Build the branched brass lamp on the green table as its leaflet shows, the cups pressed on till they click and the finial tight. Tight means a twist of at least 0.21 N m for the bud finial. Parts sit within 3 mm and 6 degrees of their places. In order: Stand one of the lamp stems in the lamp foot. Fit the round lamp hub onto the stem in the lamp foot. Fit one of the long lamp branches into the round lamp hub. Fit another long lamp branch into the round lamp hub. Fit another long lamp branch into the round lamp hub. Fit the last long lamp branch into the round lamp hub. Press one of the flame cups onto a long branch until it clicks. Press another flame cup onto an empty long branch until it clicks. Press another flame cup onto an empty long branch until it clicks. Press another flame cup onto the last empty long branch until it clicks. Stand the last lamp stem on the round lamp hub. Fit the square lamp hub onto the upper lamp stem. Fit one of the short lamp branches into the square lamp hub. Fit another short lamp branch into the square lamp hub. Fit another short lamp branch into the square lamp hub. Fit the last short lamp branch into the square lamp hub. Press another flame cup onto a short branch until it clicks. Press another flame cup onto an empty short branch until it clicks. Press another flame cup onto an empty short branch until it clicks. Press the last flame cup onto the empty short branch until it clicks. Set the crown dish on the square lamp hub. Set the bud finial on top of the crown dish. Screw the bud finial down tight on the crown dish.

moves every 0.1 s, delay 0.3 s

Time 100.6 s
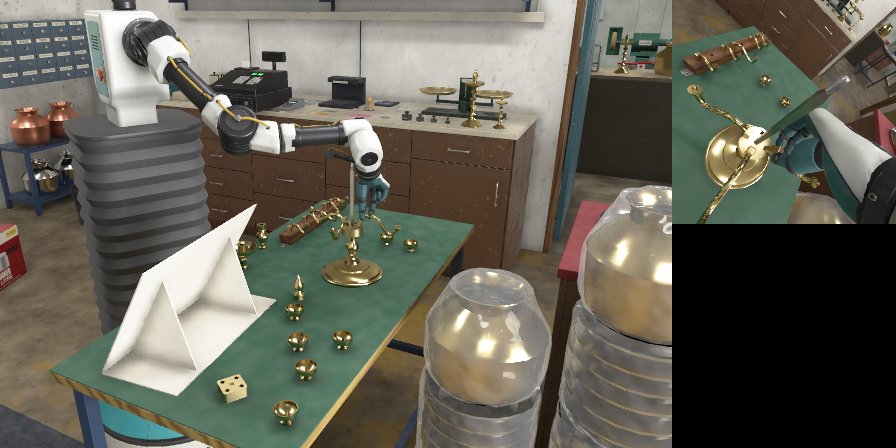C521 R518637616491599493532509594007t518535626i523558623m503555625r491538559l479538554e439574597

R499498501
hold
hold
R496498502
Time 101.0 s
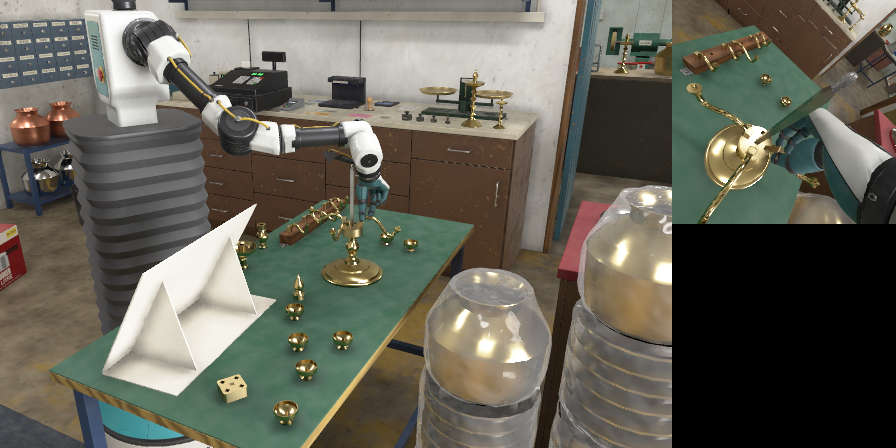C521 R518638616492599493532509594007t518535626i523559623m503555625r491538559l479538554e439574597

R494498503
R493498503
R493499503
R493500503
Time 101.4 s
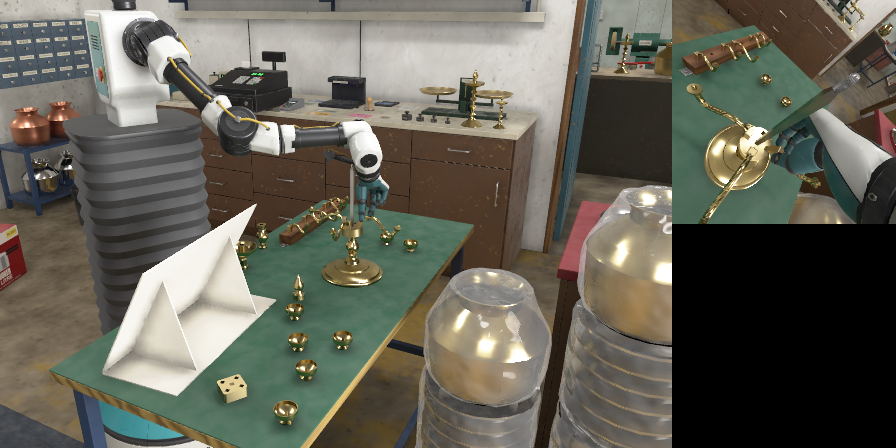C521 R518638616492599493532509594007t518534626i523559623m503554625r491538559l479538554e438574596

R494501502
R495502502
R497502502
hold
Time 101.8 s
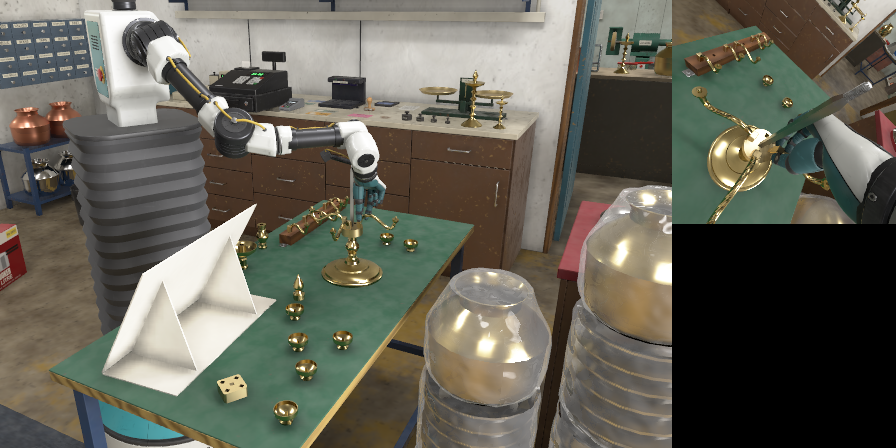C521 R516638617492599493532509594007t518535626i523559623m503554625r491538559l479538554e436575595

R498499501
hold
hold
R498503501
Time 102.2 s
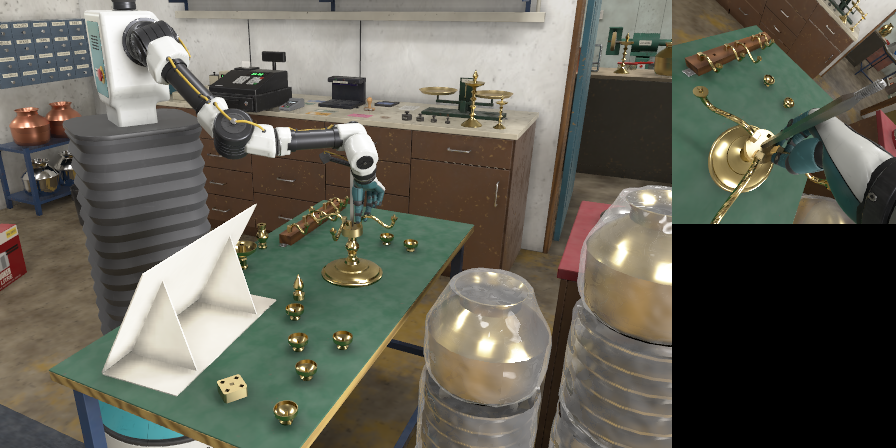C521 R515639617492599493532509594007t518535626i523559623m503553624r491538559l479538554e436575595

R498506501
R498504501
hold
R498499501
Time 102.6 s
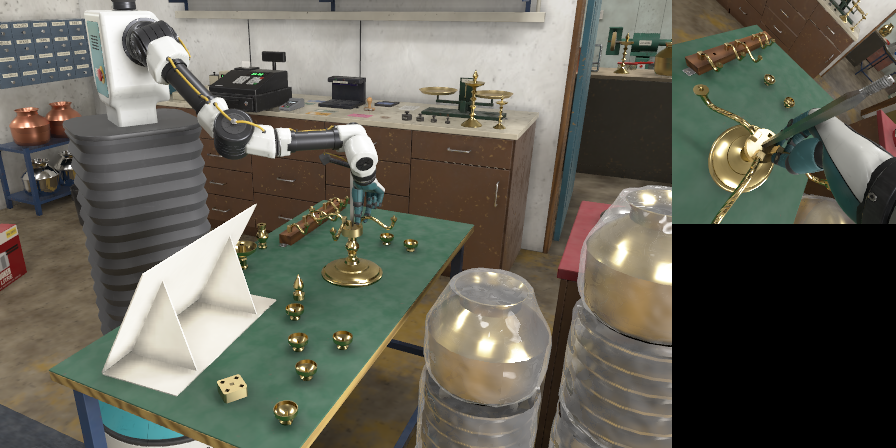C521 R515641617492599493532509594006t518535626i523559623m503553624r491538559l479538554e436576595

hold
Rt499491500i500505500m500505500
Rt500493499
Rt501494499i499505500m500505500
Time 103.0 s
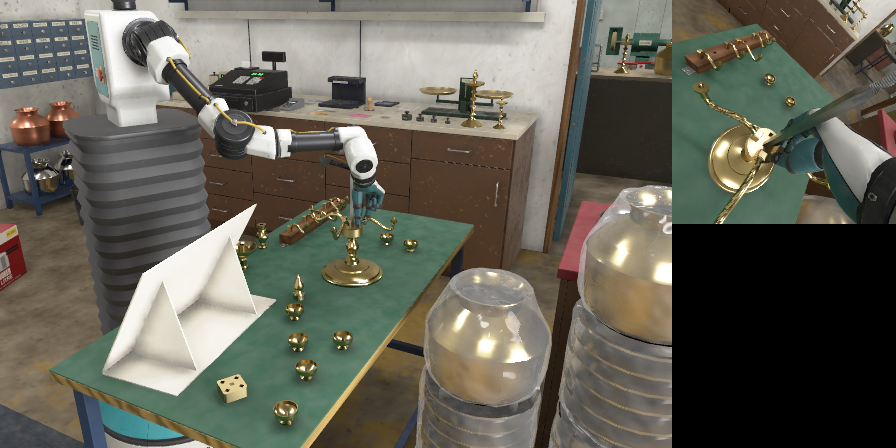C521 R515641617492599493532509594006t518535626i523559623m503553624r491538559l479538554e436576596

Rt500491499i500505500m500505500
Rt499496500i499502501m500506501
Rt498500500i499499501m501505501
Ri499496501
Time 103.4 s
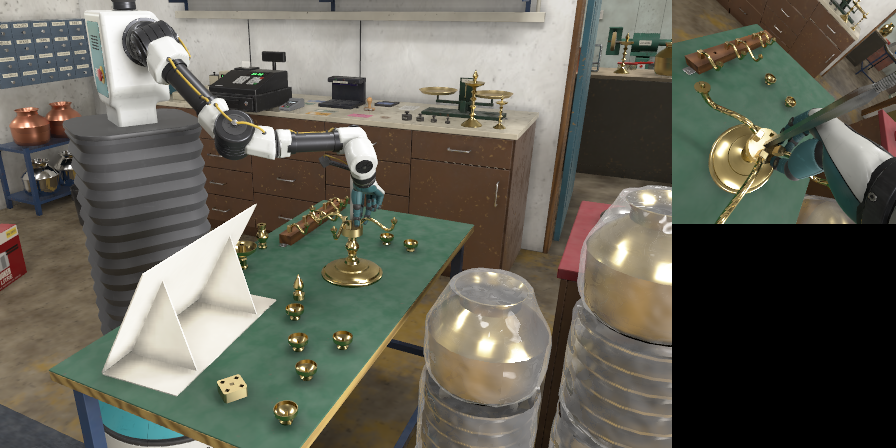C521 R515642617492599493532509594019t518528625i522565623m503559624r491538559l479538554e436576596

Rt499503499i499497500
Ri500499501
Rt500501500
hold
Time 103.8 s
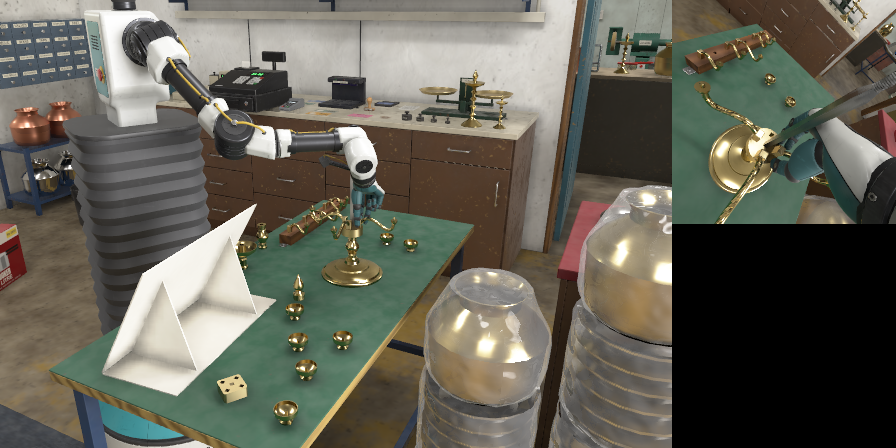C521 R515642617492599493532509594022t516527625i521563625m504564625r491538559l479538554e436576596

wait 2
R499488501
R501477502
R509468500
R516465497
R523467495
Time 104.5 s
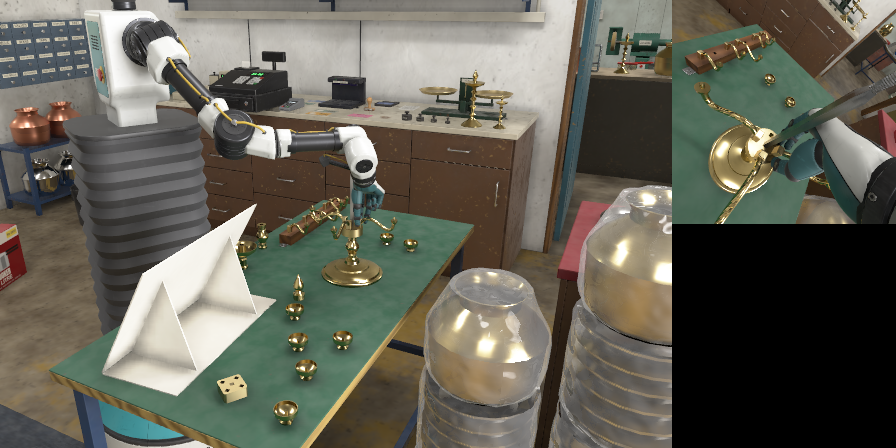C521 R516639617492599493532509594020t516528625i521563625m504564625r491538559l479538554e436575594

R522473495
R502483500
R480494505
R472499505
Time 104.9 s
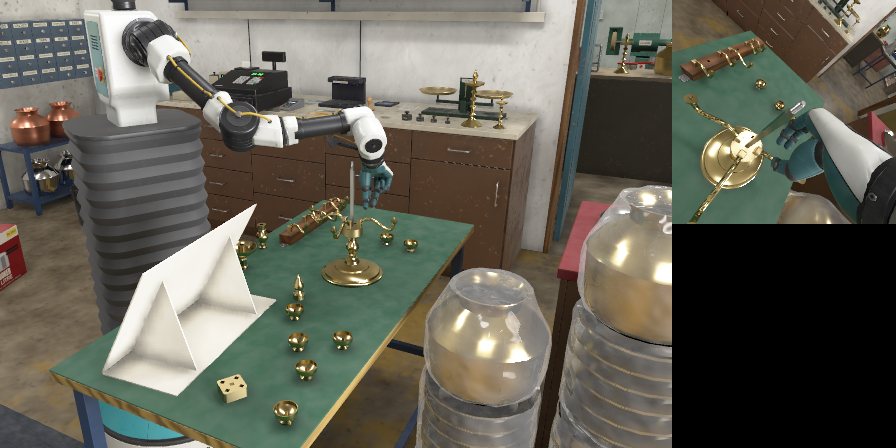C521 R522627616492599493532509594020t516528625i521563625m504564625r491538559l479538554e442570598

R477499505
R487499504
hold
hold
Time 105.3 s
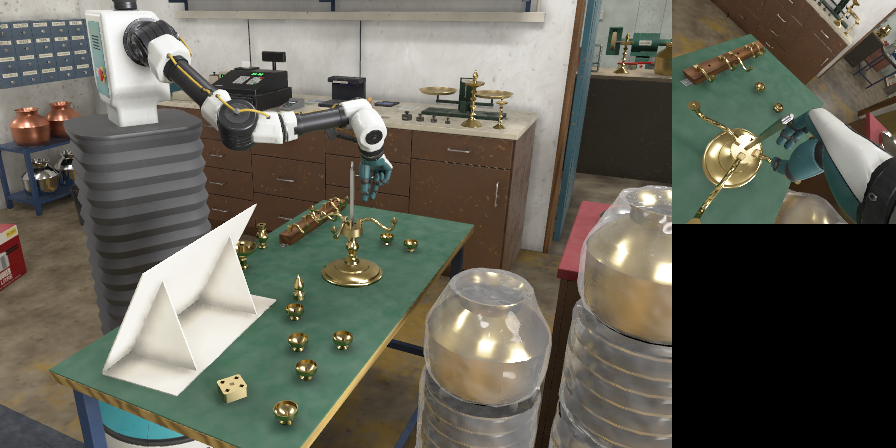C521 R519624617492599493532509594020t516528625i521563625m504564625r491538559l479538554e438569591

hold
hold
hold
B503500504
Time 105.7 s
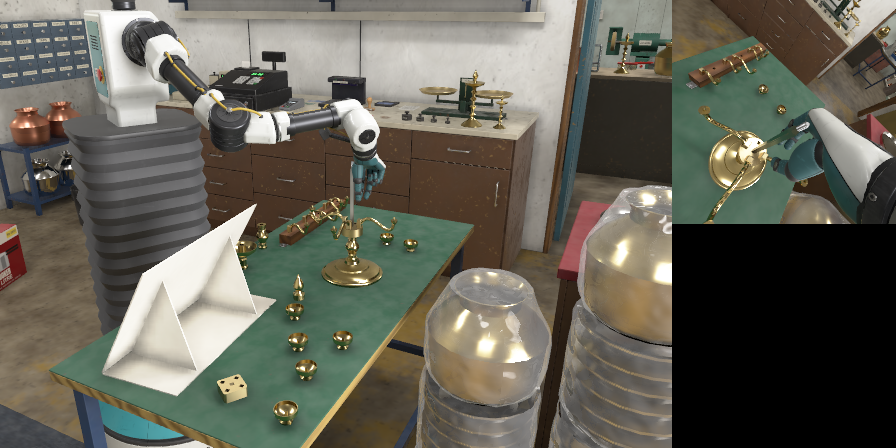C521 R516624618492599493532509594020t516528625i521563625m504564625r491538559l479538554e436569588

B511501515
B523502530
B531503541
B535503546
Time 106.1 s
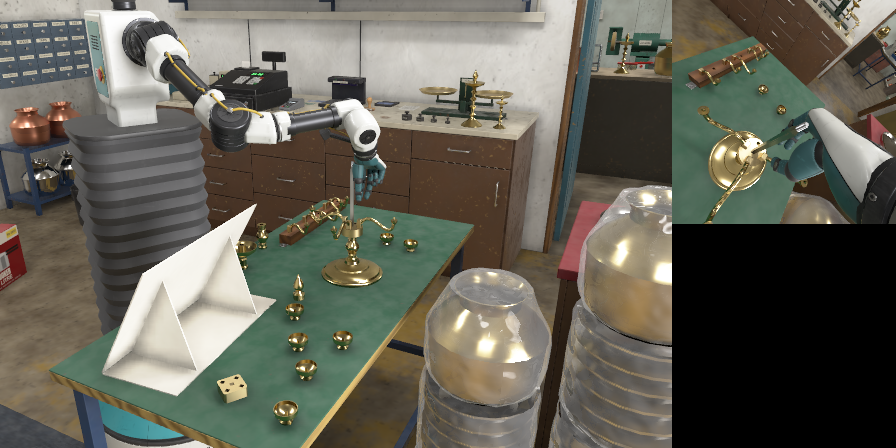C521 R516624618492599493532509594020t516528625i521563625m504564625r491538559l479538554e436569588

B534503544
B527502536
B516501522
hold
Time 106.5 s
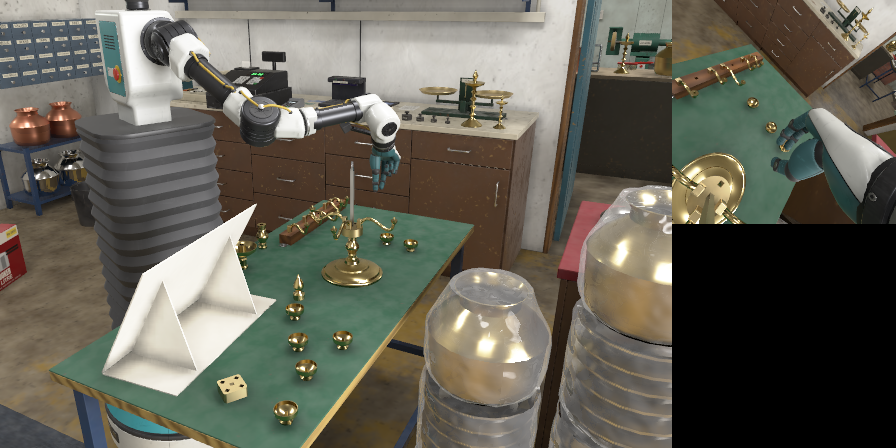C521 R531624644492599493521509597020t516528625i521563625m504564625r491538559l479538554e455569607

R494496494
hold
hold
hold
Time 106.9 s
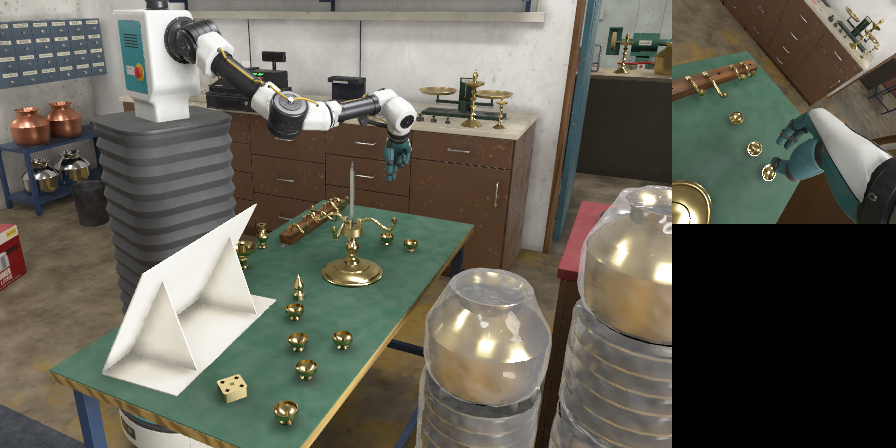C521 R539624663493599491514510599020t516528625i521563625m504564625r491538559l479538554e465568616

hold
hold
hold
hold
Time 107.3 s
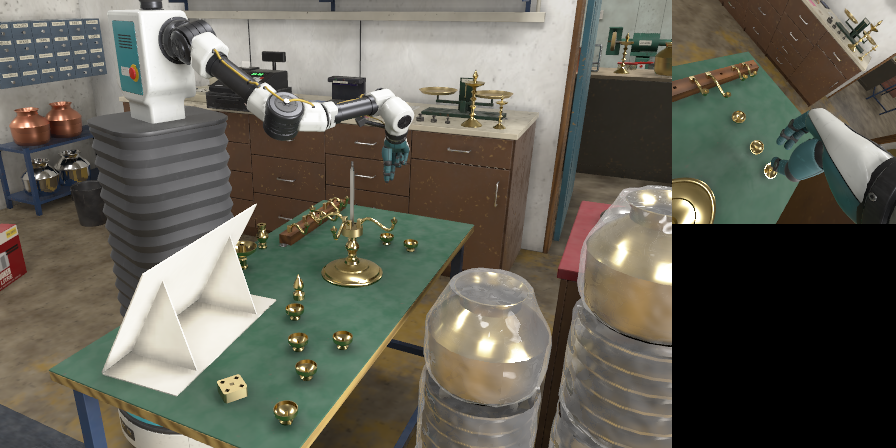C521 R538624661493599492514509599020t516528625i521563625m504564625r491538559l479538554e465569617

hold
R489503508500502500500
R479509518500503501500
R468514526501504501500
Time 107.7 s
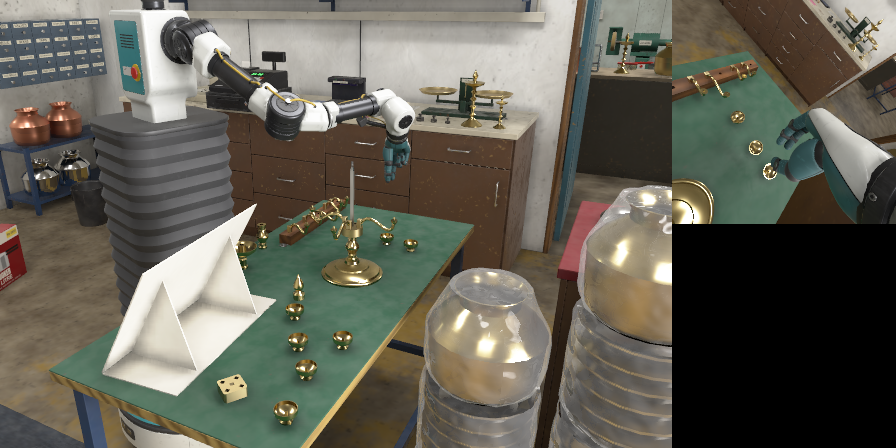C521 R538624661493599492514509599020t516528625i521563625m504564625r491538559l479538554e465569617

R461518532501506501500
R456520535501507501500
R455521536502507501500
R456521536502507502500
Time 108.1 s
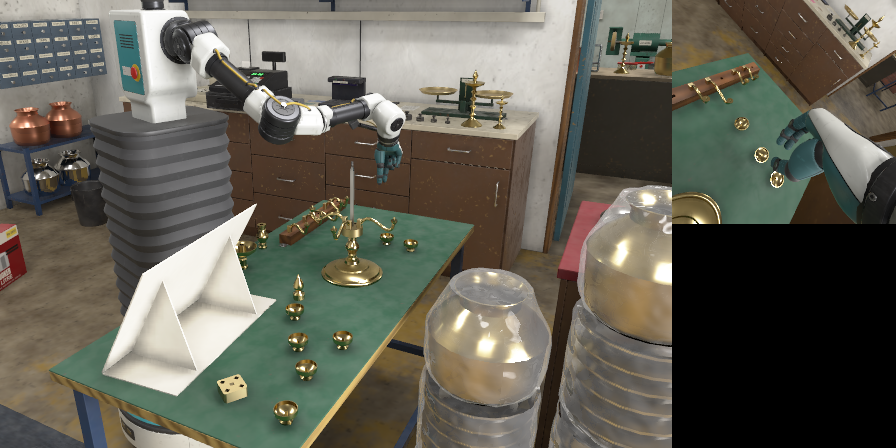C521 R531628668492599493518509598020t516528625i521563625m504564625r491538559l479538554e461571614

R457521536501507502500
R457521536501507501500
R456522536501507501500
R456521536501507501500
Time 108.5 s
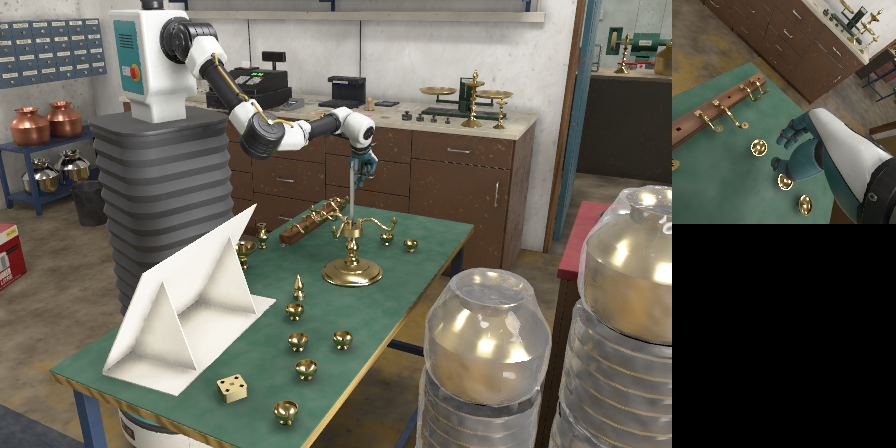C521 R510639685489599496529507595020t516528625i521563625m504564625r491538559l479538554e446587616

R458522535501507501500
R462524532501506501500
R466526527501505501500
R477524517501504500500
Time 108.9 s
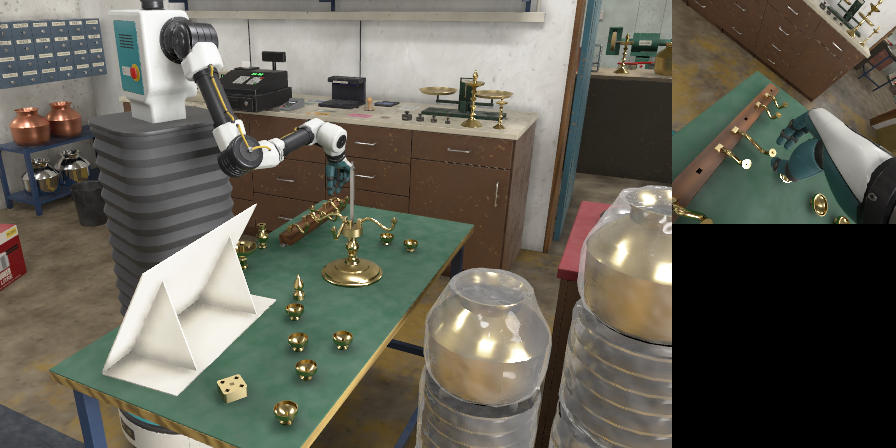C521 R494647699487599498538506592020t516528625i521563625m504564625r491538559l479538554e431599626

R487520508501503500500
R495511502
hold
R500499501
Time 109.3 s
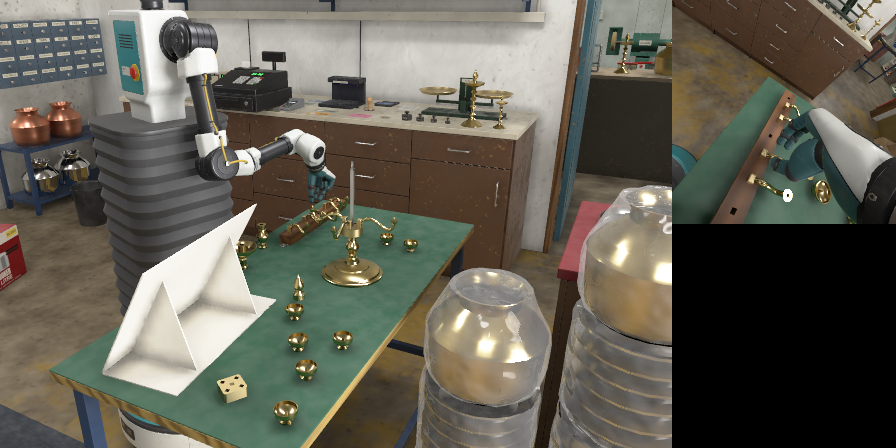C521 R480658710486599501545505589020t516528625i521563625m504564625r491538559l479538554e414607640

hold
hold
hold
R500499501
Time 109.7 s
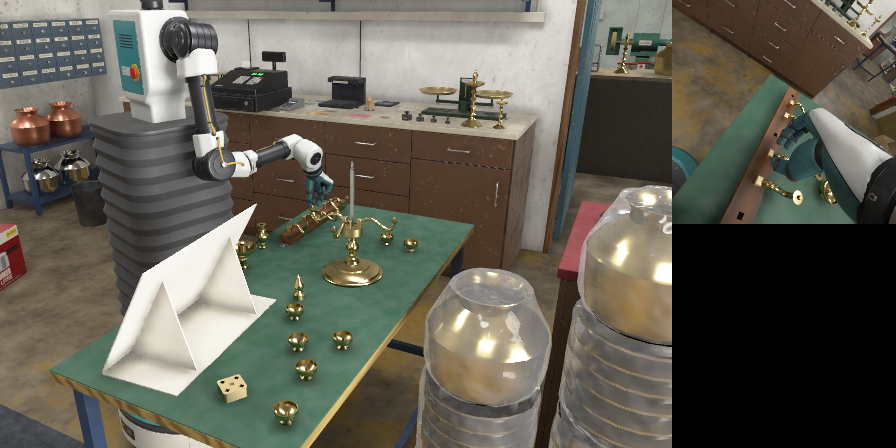C521 R479661710486599502546505589020t516528625i521563625m504564625r491538559l479538554e412607641

R501499502
hold
hold
hold
R498510500500500501500
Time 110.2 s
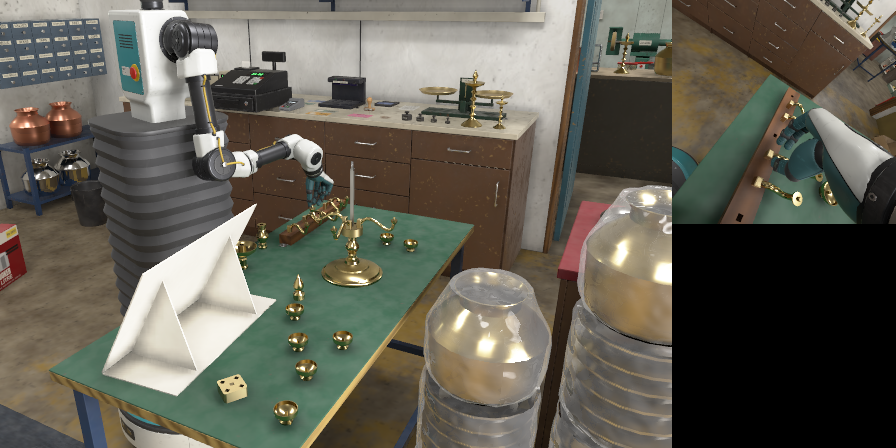C521 R480661711486599502546505589020t516528625i521563625m504564625r491538559l479538554e412607642

R497519499500500502500
R497521500
R498516501501500501500
R498509501
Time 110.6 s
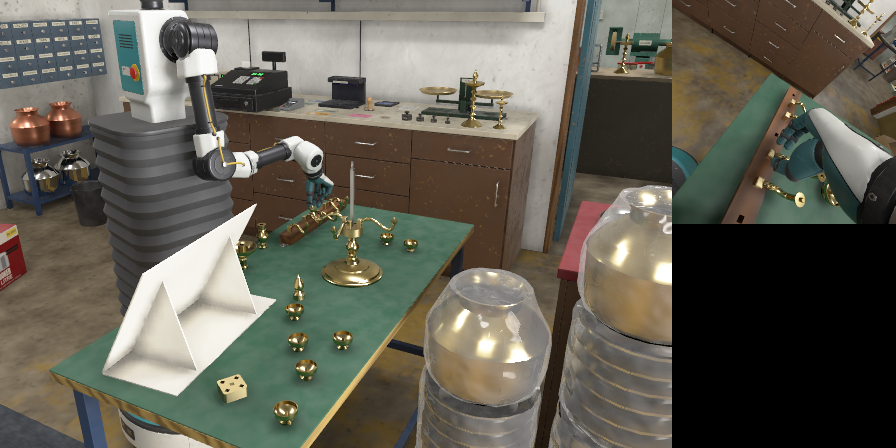C521 R479664711484599502546506589020t516528625i521563625m504564625r491538559l479538554e413607642

R499502500
hold
hold
Rt500511500i500490497
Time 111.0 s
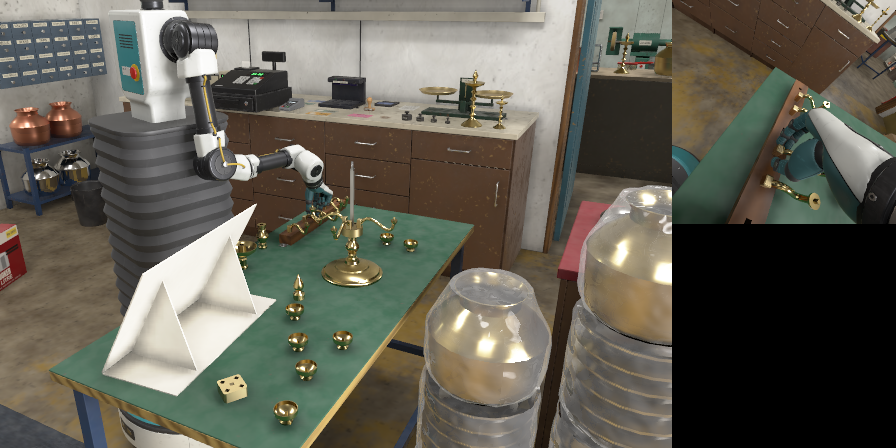C521 R478670711483598503546505589020t516528625i521563625m504564625r491538559l479538554e413608643

hold
Ri499490496
Rt500506499i499490496
Rt500510497
Rt499510497
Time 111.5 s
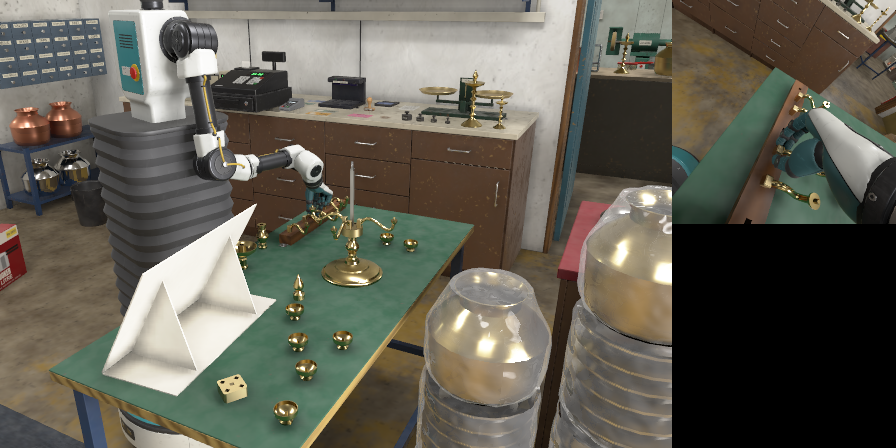C521 R478670711483599503546505589012t516535626i522560625m504564625r491538559l479538554e413608643

Rt499510497
Rt499512496
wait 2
Rt501505498m500494500
Rt502507498
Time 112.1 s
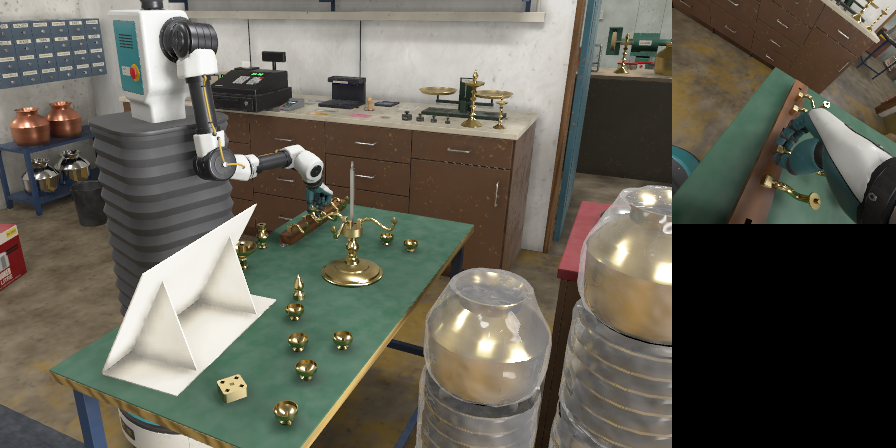C521 R478670711483598503546505589011t515536625i522560624m504564625r491538559l479538554e413608643

Rt503510497m500494499
Rt503514496m500493498
Rt502518494
Rt502520493m500493498
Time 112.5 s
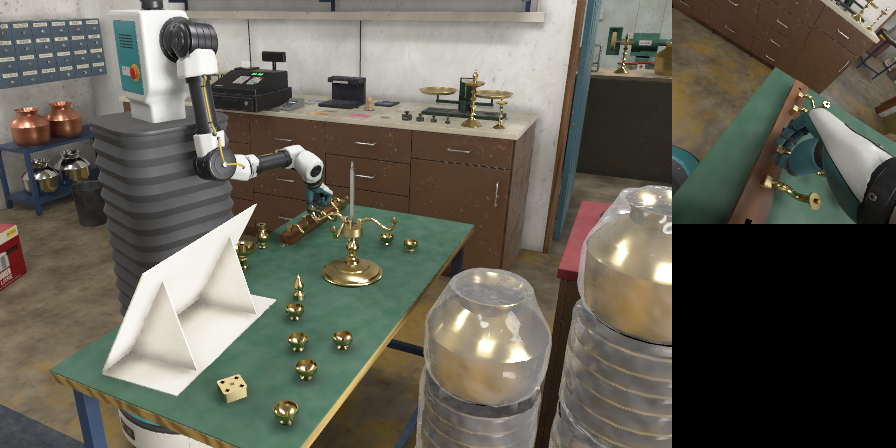C521 R478670711483599503546505589009t516535625i522560624m504559625r491538559l479538554e413608643

hold
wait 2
R499491501
R499484501
R499481501t499504499m501494497
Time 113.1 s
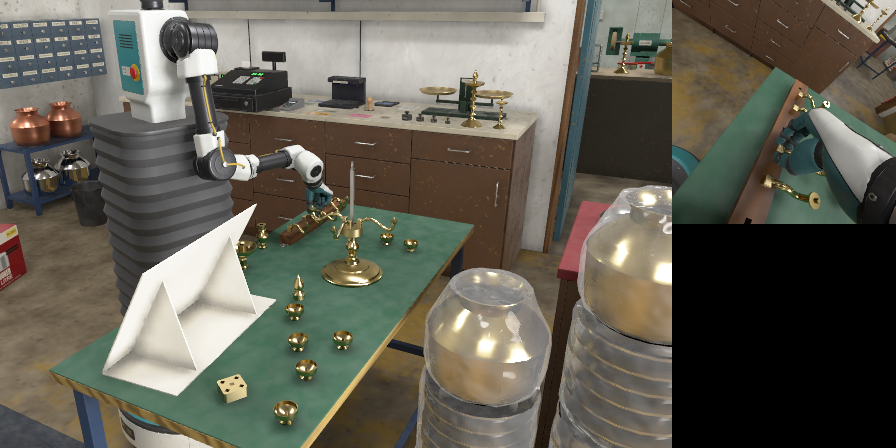C521 R478670710483598503546505589006t516537625i522561624m503556625r491538559l479538554e413608643

R499482501t499506498m501491495
R500488500t499508498m502490495
R500495500t500514496m501490494
Rt500520494
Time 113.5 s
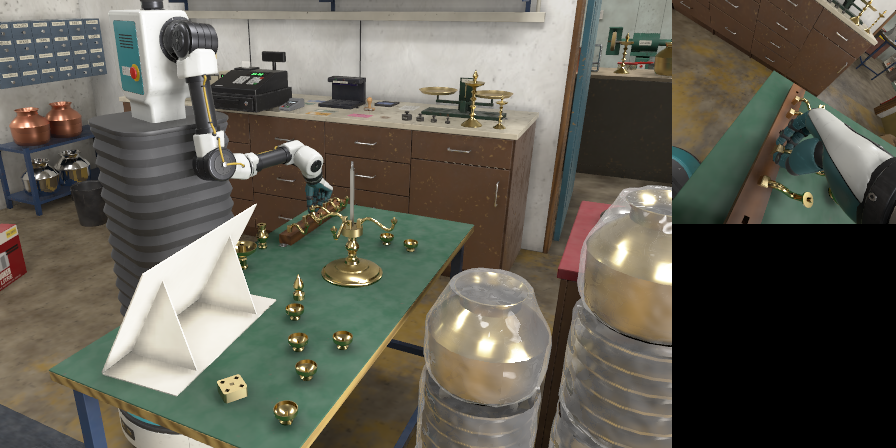C521 R478666711483599503546505589007t516536625i522560624m504556625r491538559l479538554e412607642

Rt500522493m500491495
R500498500
R502493495499496500500
R504487489498492500500t501506498m499499499
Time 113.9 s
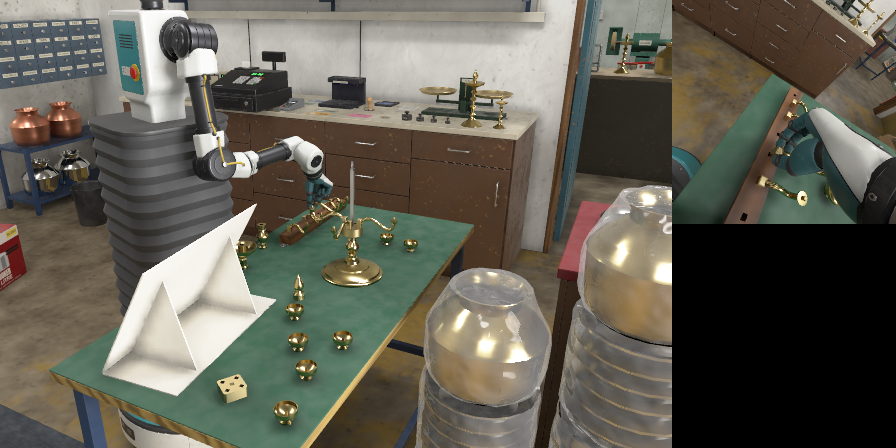C521 R478663710483598503546505589006t515533626i522557623m505552624r491538559l479538554e413607641

R508481482498489499500t502511497
R509478477499486500500t502516495m499498499
R510475474498484500500t503521493m499495498
R511473473498483500500t503524492m500493497
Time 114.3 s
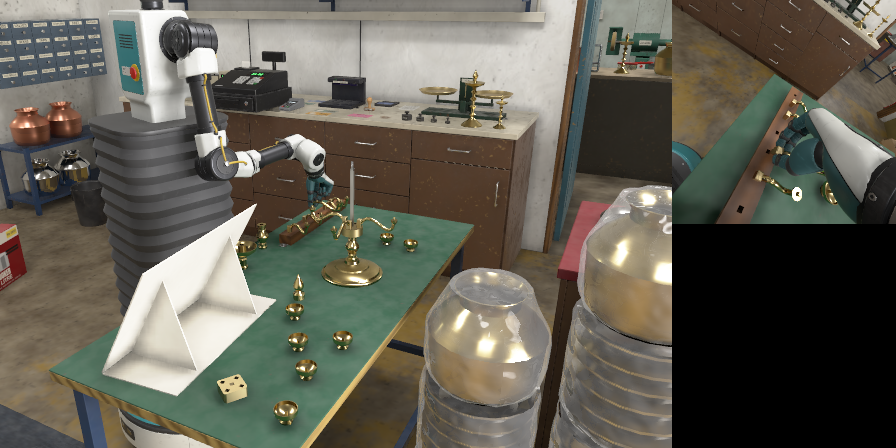C521 R479660708483599501541507591007t515534626i522557623m505553624r491538559l479538554e416606638

R511472473498482500500t502524491m500491496
R511473473498482500500
R511475473498483500500
R511475473498483499500
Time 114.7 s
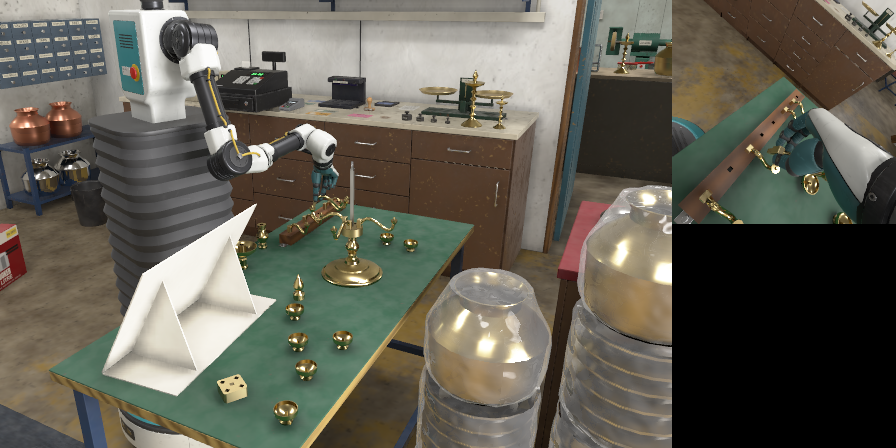C521 R484651697484599494520509598007t516535625i522558624m503555625r491538559l479538554e428599624

R512476471498483499500
R512478471498483500500
R513479469498483500500
R513480469499483499500
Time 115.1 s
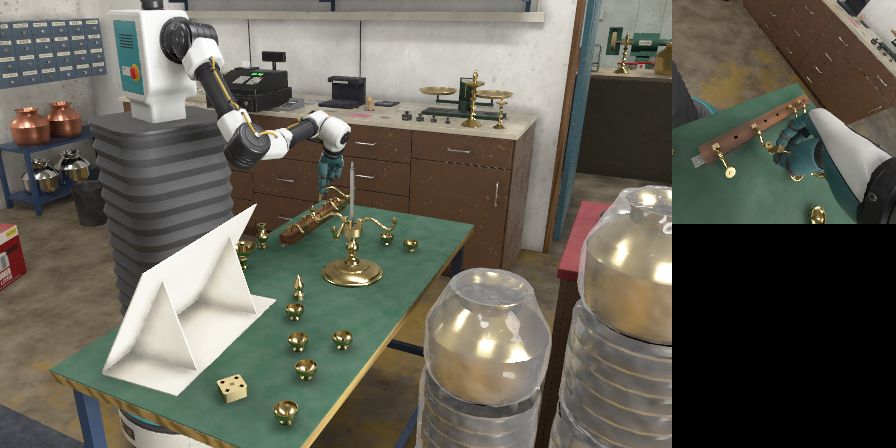C521 R489640684487598488494512599006t516536625i522560624m502555625r491538559l479538554e443585611

R514483468499483499500
R514486468498484499500
R514488467498484499500
R514491466499483498500
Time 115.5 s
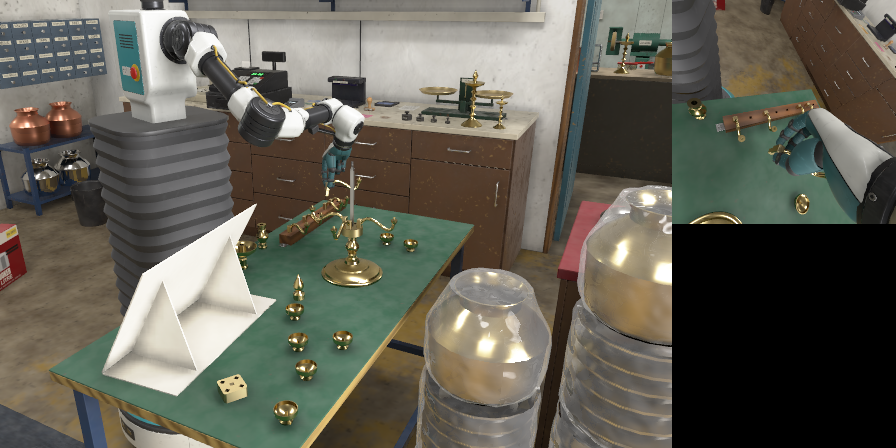C521 R495631669493598483466514593006t516537625i522560624m502555625r491538559l479538554e455563600

R515495466499483498500
R515497465498483498500
R514499467499484499500
R514501468499485499500
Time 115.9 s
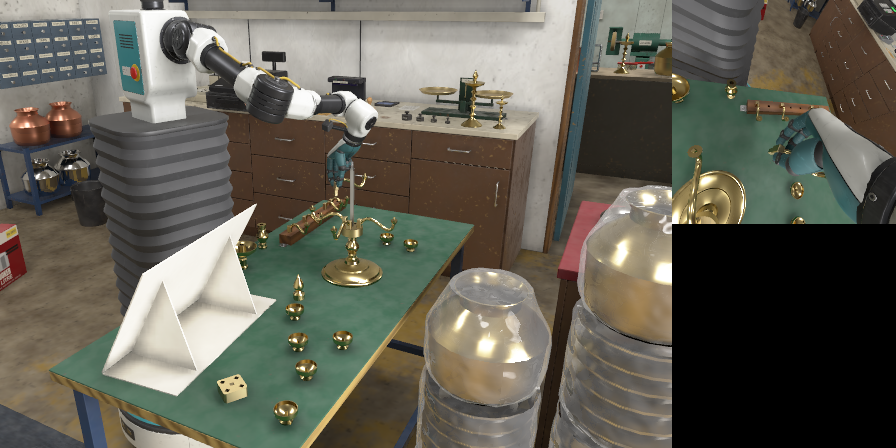C521 R501627656499598480447516583006t516537625i522560624m502555625r491538559l479538554e459553598

R513503468499484498500
R511504467499484498500
R508506469499485498500
R504508472499487498500
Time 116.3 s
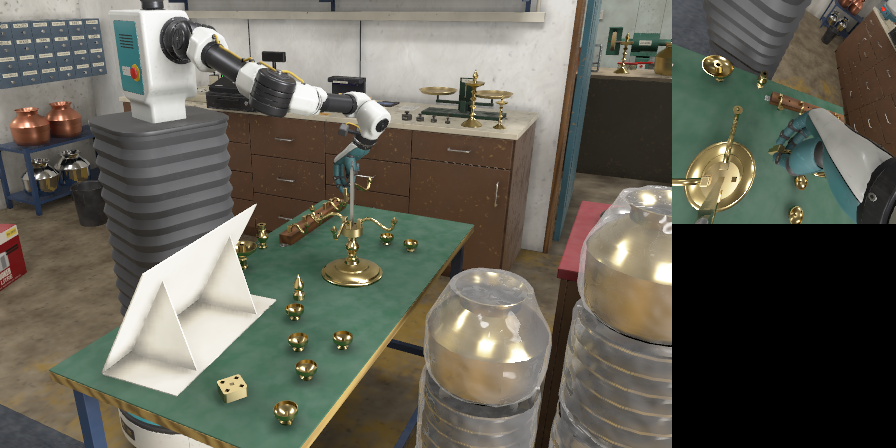C521 R508628641506598480430518568006t516537625i522560624m502555625r491538559l479538554e460551598

R500508480499490499500
R497507487499494499500
R496504495
hold
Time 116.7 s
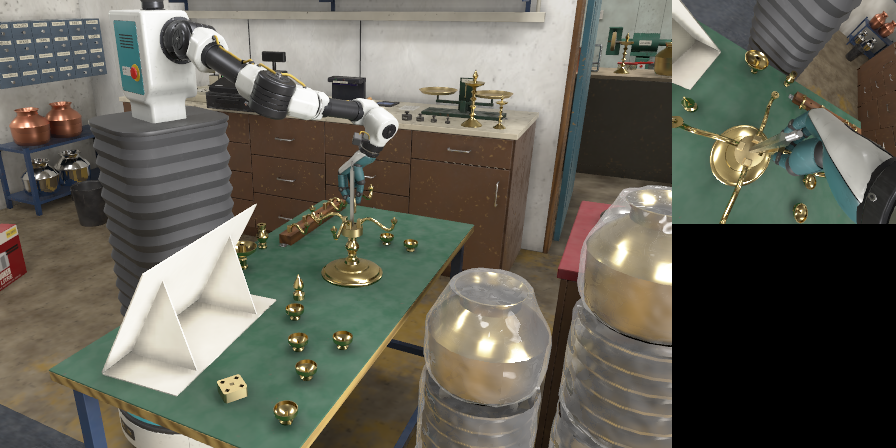C521 R512632627513597481416521550006t516537625i522560624m502555625r491538559l479538554e459553598

hold
hold
R501498500502499502500
R502499500504498503500
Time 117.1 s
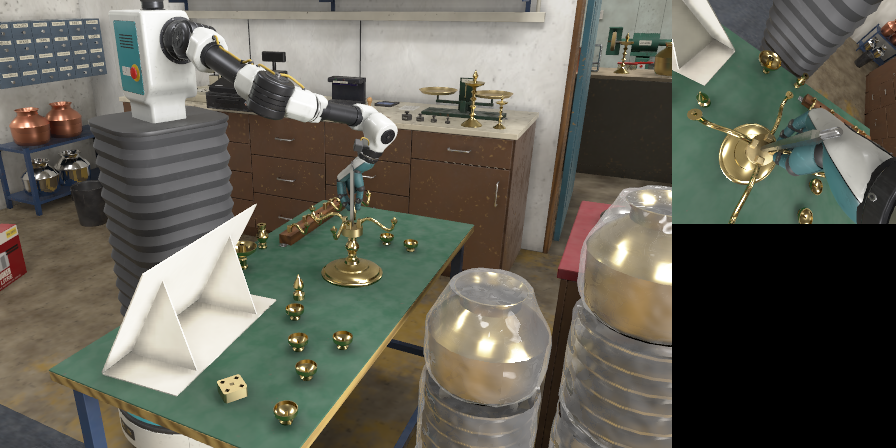C521 R511634624514597481414522547006t516537625i522560624m502555625r491538559l479538554e459552598

R502500502506497504500
R501500502505497504500
R501500502505498504500
R501500502504498503500
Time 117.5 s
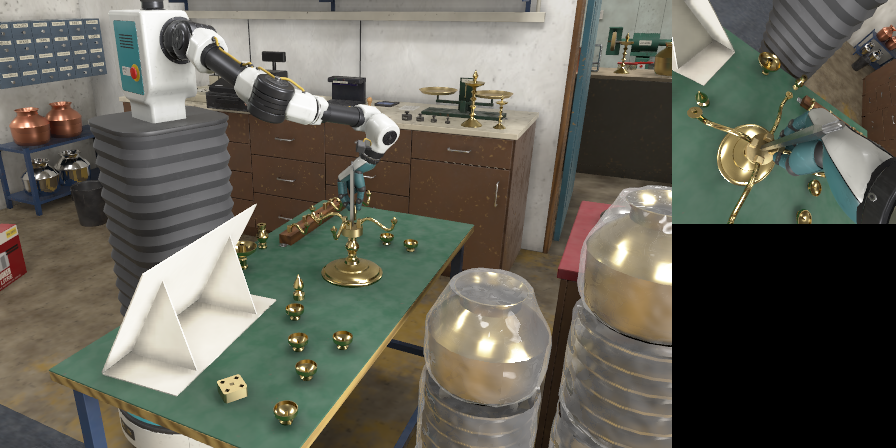C521 R512634624512598484413518546006t516537625i522560624m502555625r491538559l479538554e459555599

R500499502503499502500
hold
hold
hold
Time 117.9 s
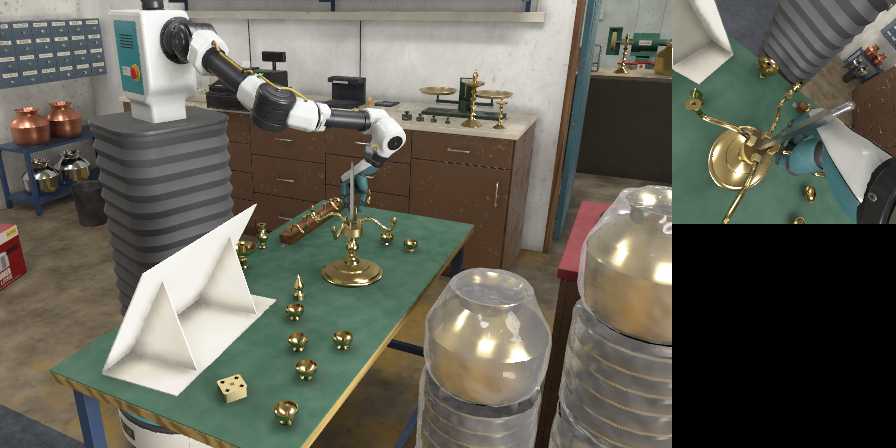C521 R513635625507599493411509544006t516537625i522560624m502555625r491538559l479538554e460562604

hold
R498498500
hold
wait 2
R499499501500499501500
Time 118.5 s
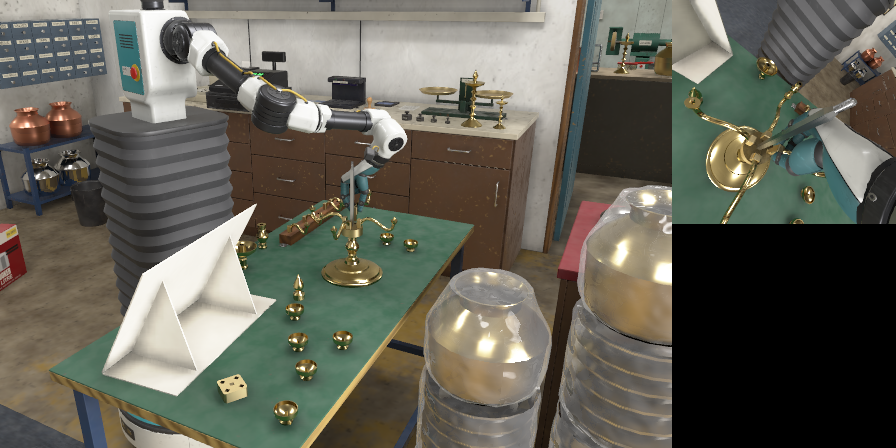C521 R513635625506600493411509544006t516537625i522560624m502555625r491538559l479538554e460562604

R500501501500499502500
R500503502
R499504501
R498504500500499500500
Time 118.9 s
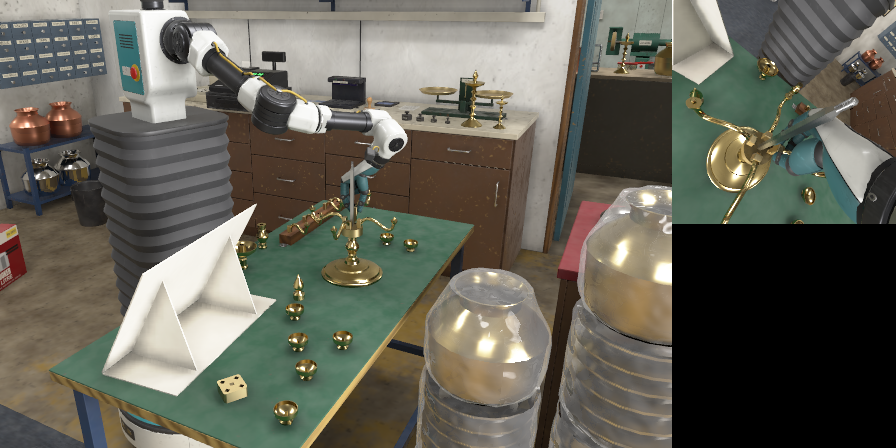C521 R513635625505600493410508543006t516537625i522560624m502555625r491538559l479538554e460562604

R499504500
R499502501500500500500
hold
hold
